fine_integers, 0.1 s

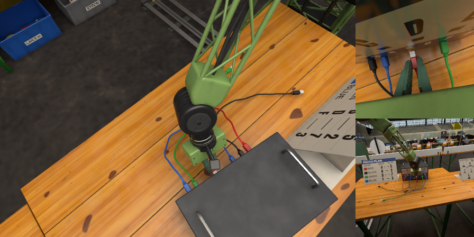R 998 257 54, 6 42 -91, 99 -15 0, 13. Base. Camera 1148 318 726, -25 -34 -91, -75 66 -4
99808,25717,5386,-21340,-18394,-4752,1298,0,0,0

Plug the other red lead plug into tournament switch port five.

99808,25859,5388,-21329,-18335,-4602,686,0,4,4
